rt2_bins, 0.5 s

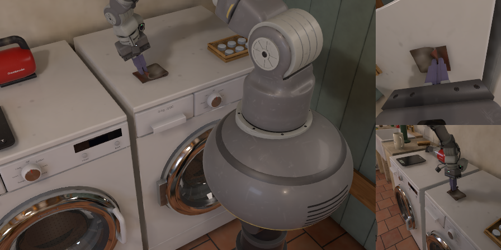R 611 46 884, -1 -26 -96, 2 96 -26, 4. Camera -498 540 1612, 67 -40 -63, -52 -85 -1

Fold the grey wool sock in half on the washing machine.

0 128 128 127 127 129 128 250
